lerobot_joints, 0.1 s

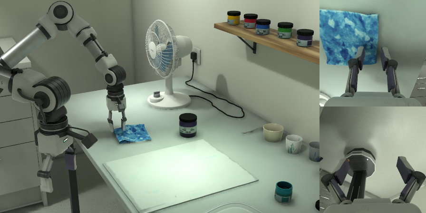R joints 133 0 56 0 -77 0, 681 -248 238, 0 -1 -100, 0 -100 1, 96. L joints 143 40 104 -49 -43 -42, 499 461 44, -1 1 -100, -82 -57 0, 34. Torso joints 513. Camera 1233 -1063 806, -32 87 -37, 94 33 -2
{"right_j1.pos": 133.3, "right_j2.pos": 0.0, "right_j3.pos": 56.1, "right_j4.pos": -0.3, "right_j5.pos": -77.0, "right_j6.pos": 0.1, "right_grip.pos": 100, "left_j1.pos": 143.3, "left_j2.pos": 39.6, "left_j3.pos": 103.9, "left_j4.pos": -48.8, "left_j5.pos": -43.5, "left_j6.pos": -41.9, "left_grip.pos": 36, "t1.pos": 512.8}

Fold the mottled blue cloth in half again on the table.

{"right_j1.pos": 133.3, "right_j2.pos": 0.0, "right_j3.pos": 56.2, "right_j4.pos": -0.3, "right_j5.pos": -77.0, "right_j6.pos": 0.1, "right_grip.pos": 100, "left_j1.pos": 140.3, "left_j2.pos": 39.4, "left_j3.pos": 103.9, "left_j4.pos": -49.6, "left_j5.pos": -40.2, "left_j6.pos": -41.2, "left_grip.pos": 36, "t1.pos": 512.8}
